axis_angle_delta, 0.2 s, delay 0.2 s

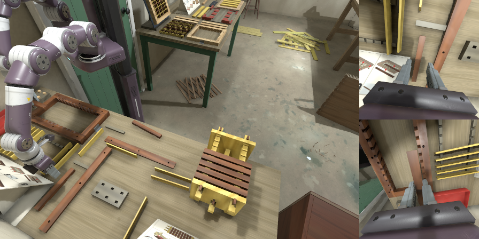R 402 91 165, 1 0 -100, 90 43 1, 20. L 470 524 105, 0 0 -100, -42 91 0, 40. Base. Camera 305 1130 845, -44 -49 -75, -75 66 2

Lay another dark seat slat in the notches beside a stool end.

right position: 0.1 0.0 0.0; gripper: 0.0
left position: 0.1 0.0 -1.1
base: 0.0 0.0 0.0
